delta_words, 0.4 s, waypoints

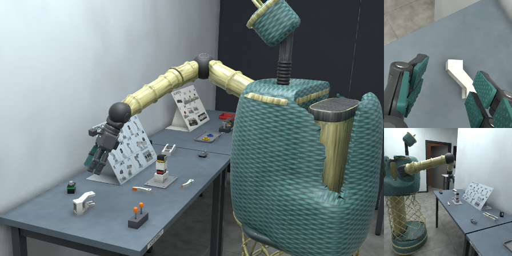R -364 564 1550, -43 88 -18, -39 0 92, 60. Base. Camera 764, 1 25 97, 100 -3 0

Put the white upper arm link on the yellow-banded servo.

R left 72 down 95 near 13 tipaway 2 ccw 14 tipright 3 B500500500
